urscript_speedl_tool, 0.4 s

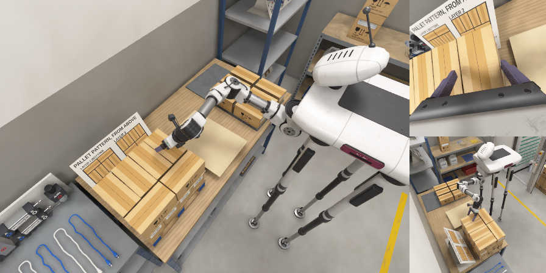R -179 901 576, -57 79 21, 60 22 77, 100. Base. Camera 2081, 0 83 56, 100 0 0

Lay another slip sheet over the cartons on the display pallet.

speedl(in_tool([0.045, -0.020, -0.078, 0.04, -0.04, -0.04]), a=5)
rq_move(23)
set_base([0.000, 0.000, 0.000])
